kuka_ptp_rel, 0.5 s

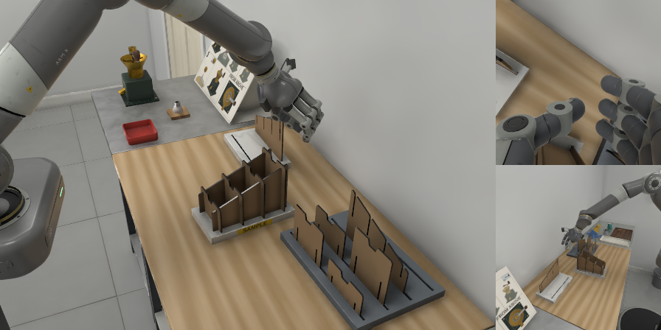R joints -27 41 4 86 -36 32 90, 731 338 200, 49 9 -87, 62 -73 28, 16, tips 0 -4 172, 30 34 179, 0 35 179, -30 34 178. Torso joints 854. Camera 415 -767 825, 13 83 -55, 99 -16 -1

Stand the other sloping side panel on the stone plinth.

PTP_REL {A1 3.46, A2 -1.90, A3 -3.64, A4 3.15, A5 7.82, A6 -3.56, A7 20.42}
GRIP(16.1)
SET_torso({t1 1.1})
